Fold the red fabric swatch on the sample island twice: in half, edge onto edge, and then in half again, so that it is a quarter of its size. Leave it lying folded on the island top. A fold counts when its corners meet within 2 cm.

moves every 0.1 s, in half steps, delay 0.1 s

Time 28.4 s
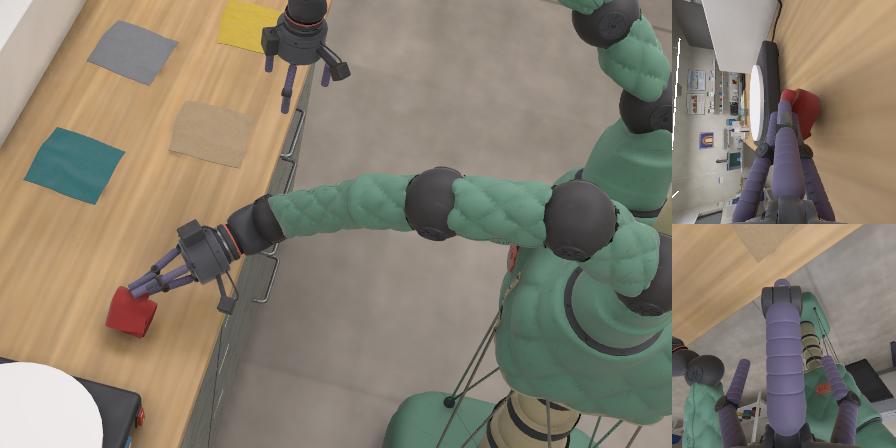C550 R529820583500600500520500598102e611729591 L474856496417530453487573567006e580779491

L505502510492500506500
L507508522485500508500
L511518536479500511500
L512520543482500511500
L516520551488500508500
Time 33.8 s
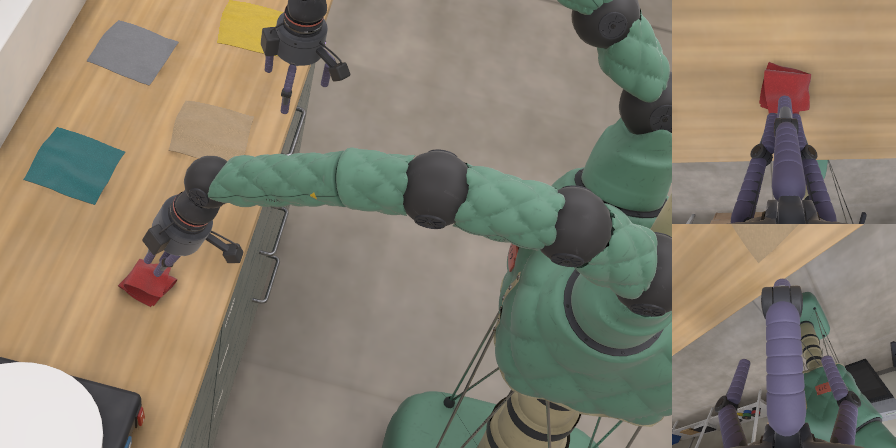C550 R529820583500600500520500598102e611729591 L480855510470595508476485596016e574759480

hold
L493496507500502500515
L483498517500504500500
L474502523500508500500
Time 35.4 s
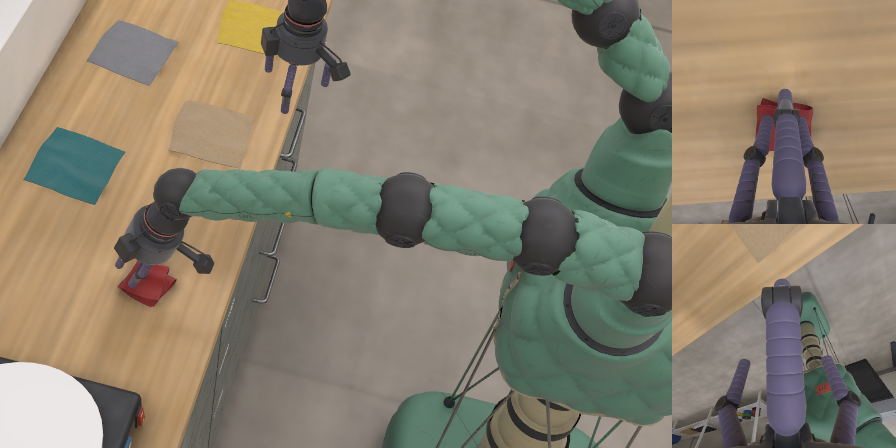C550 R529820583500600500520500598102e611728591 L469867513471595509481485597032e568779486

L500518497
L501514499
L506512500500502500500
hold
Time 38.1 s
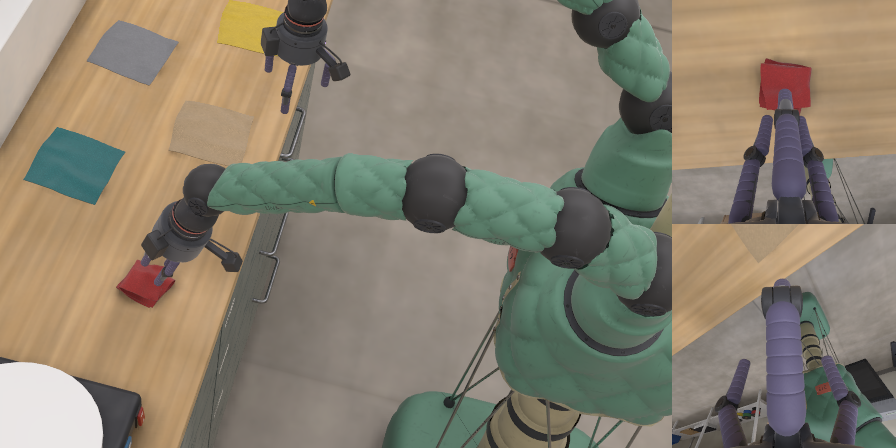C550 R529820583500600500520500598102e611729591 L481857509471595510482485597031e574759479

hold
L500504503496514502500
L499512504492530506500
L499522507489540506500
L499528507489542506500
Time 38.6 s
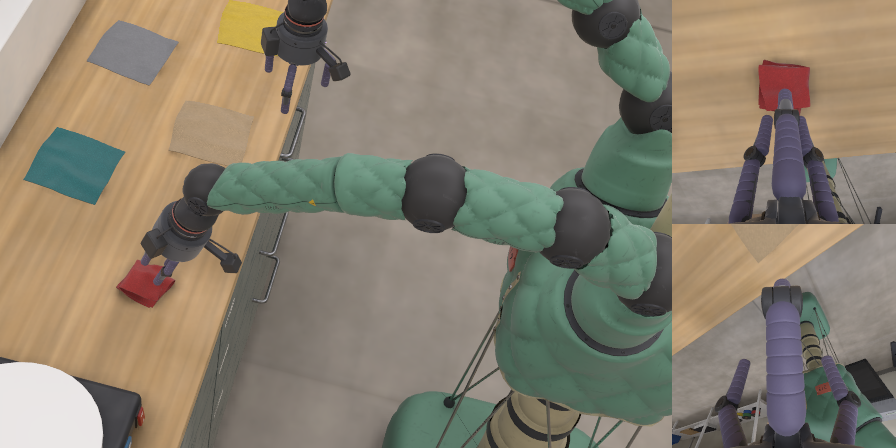C550 R529820583500600500520500598102e611729591 L480858510470595510491487599032e573761479

L499532507490534505500
L499532504493524505500
L500532503
L504532501
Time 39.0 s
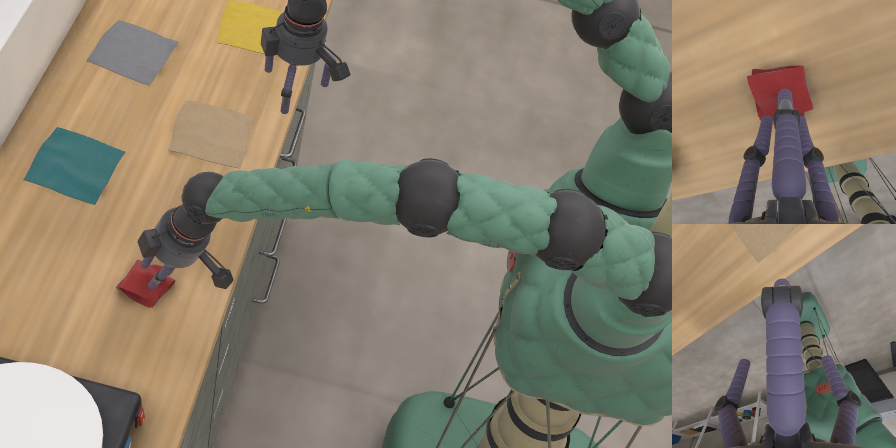C550 R529820583500600500520500598102e611729591 L480864511470595511509492599031e572765480

L503526500500502500500
L503522500
L503514500
hold
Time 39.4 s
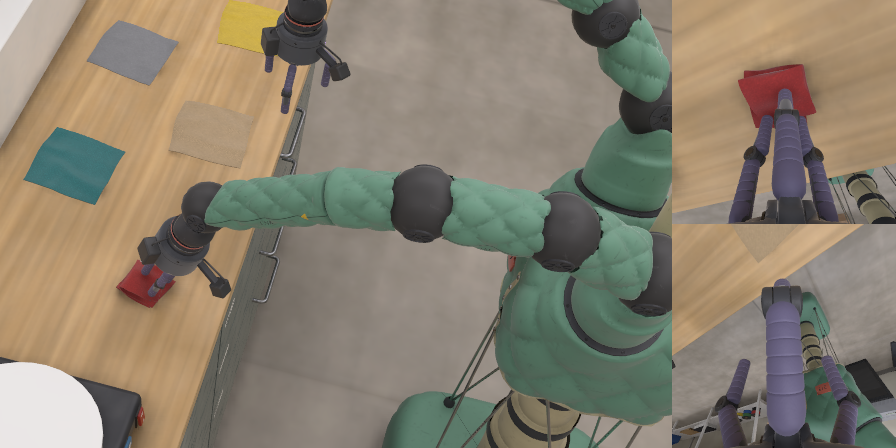C550 R529820583500600500520500598102e611728591 L479868511470595511511492599031e571767480

hold
hold
L504506501500500500519
hold
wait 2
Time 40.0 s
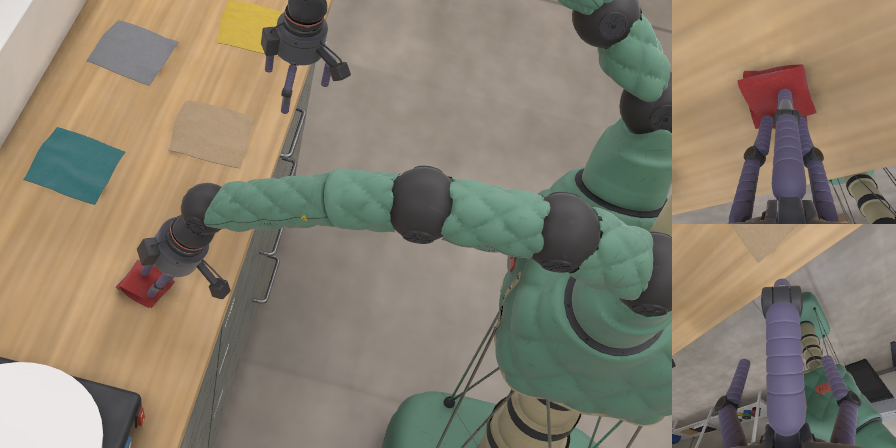C550 R529820583500600500520500598102e611729591 L479868511470595511511492599031e571767480

hold
L507506501
hold
hold
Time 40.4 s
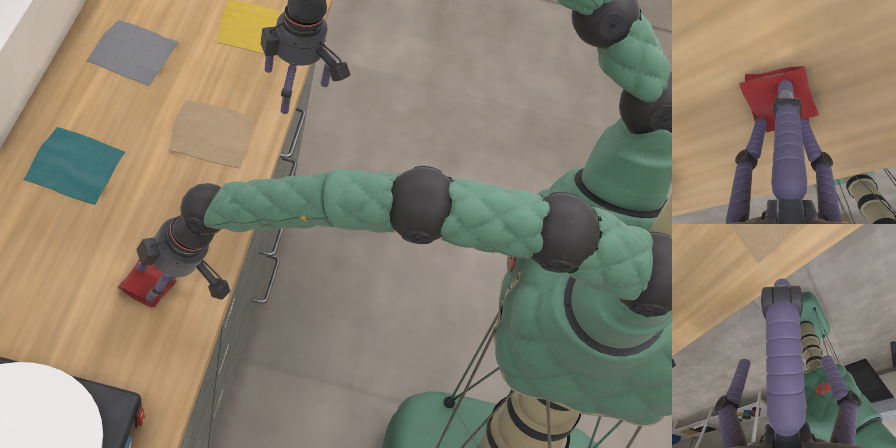C550 R529820583500600500520500598102e611729591 L479868511470595511511492599049e571768480

L503496500
L500484503
L499470504500498500500
L497454503500496500500
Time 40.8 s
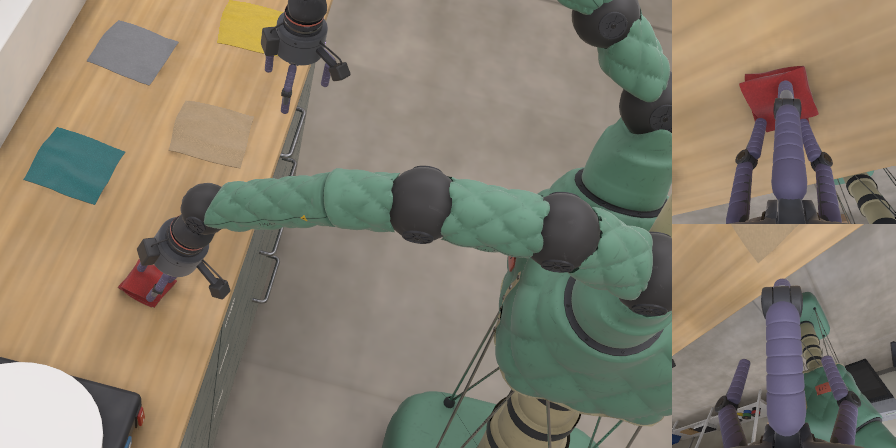C550 R529820583500600500520500598102e611729591 L479868511470595511511492599049e571767480

L500446500503486500500
L503450497505474497500
L505456494510464495500
L507460493511458494500
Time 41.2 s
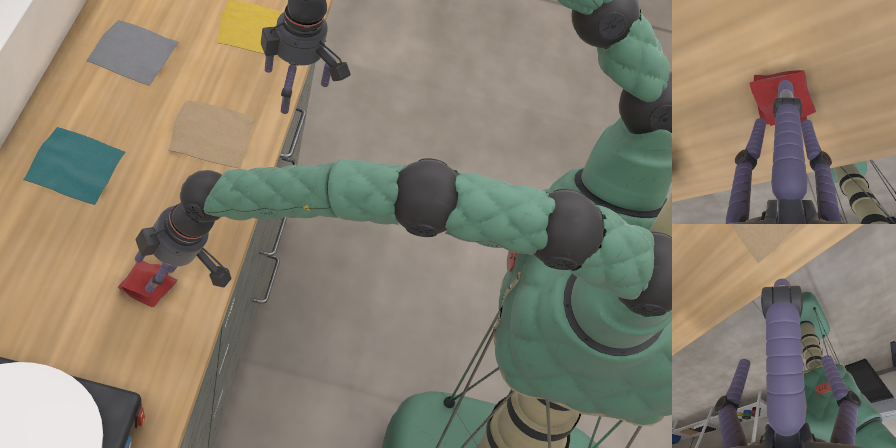C550 R529820583500600500520500598102e611728591 L479860511470595510502490599050e573762480

L511454491510464495500
L519444493507474495500
L528436493504486498500
L537436495
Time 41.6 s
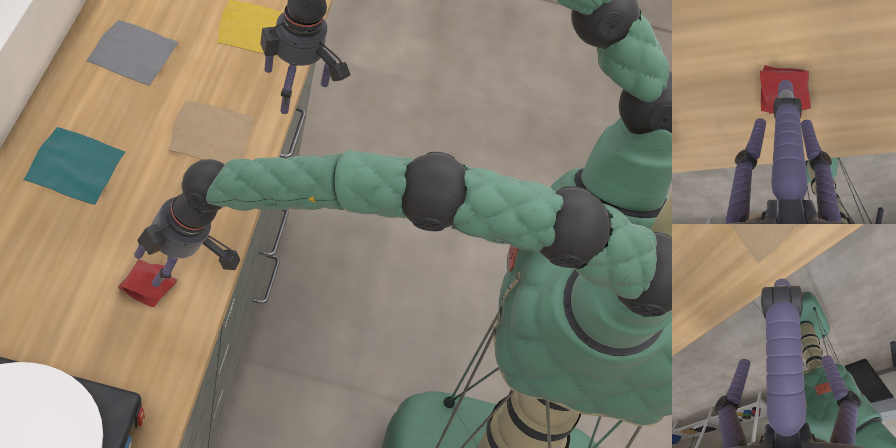C550 R529820583500600500520500598102e611729591 L480853510470595509483485597050e575756478

L535450496
L524468497
hold
hold
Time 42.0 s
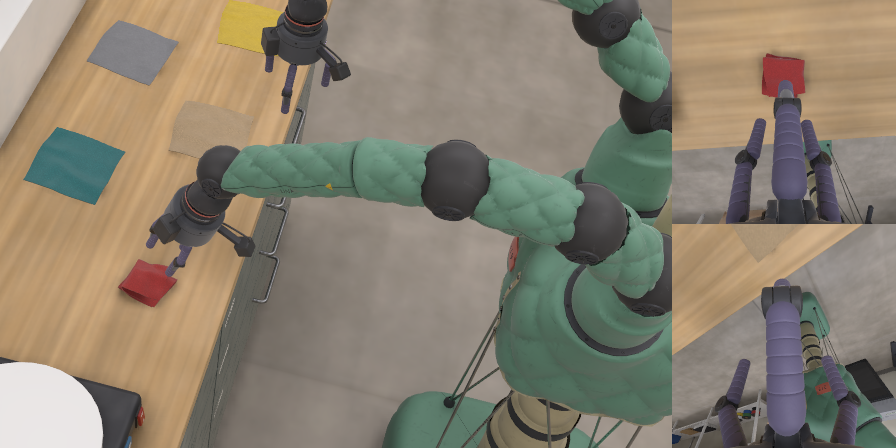C550 R529820583500600500520500598102e611729591 L485846509470595509481485597050e578750477

hold
hold
hold
hold
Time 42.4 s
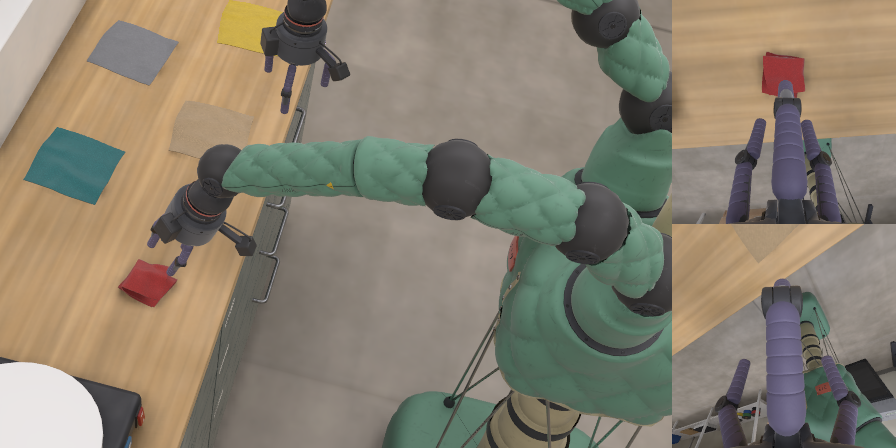C550 R529820583500600500520500598102e611729591 L485846509470595509481485597050e578750477

hold
hold
hold
hold
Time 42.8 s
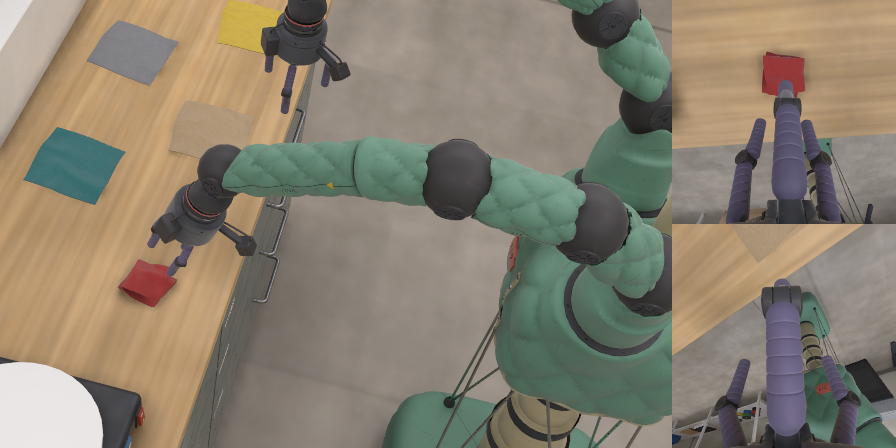C550 R529820583500600500520500598102e611729591 L485846509471595509481485597050e578750477

hold
hold
hold
hold
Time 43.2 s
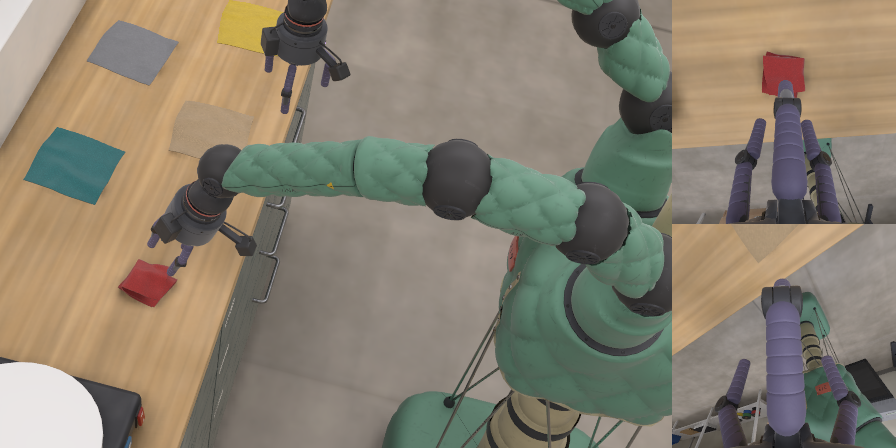C550 R529820583500600500520500598102e611729591 L485846509471595509481485597050e578750477

done
